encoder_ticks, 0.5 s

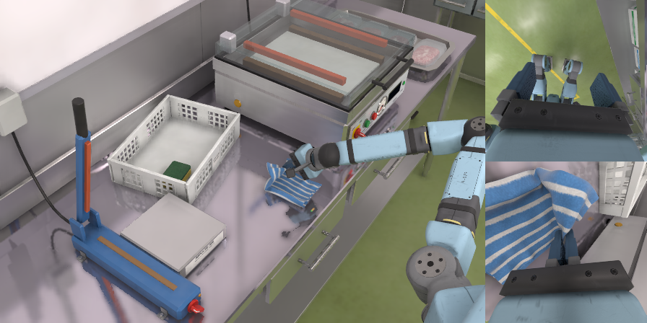R joints 62 131 -84 115 57 -30 -32, 266 -837 909, 55 -53 -64, 46 -46 76, 4. L joints 89 9 -64 86 87 -115 76, 575 -14 1031, 0 0 -100, 0 -100 0, 94. Torso joints 119. Camera 609 420 2071, -11 -74 -66, -99 15 1
2757,3542,1096,3355,2694,1705,1688,4,3057,2150,1316,3025,3034,736,2912,94,119

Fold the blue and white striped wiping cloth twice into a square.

2756,3556,1085,3373,2687,1707,1693,0,3057,2150,1315,3025,3034,737,2911,94,119
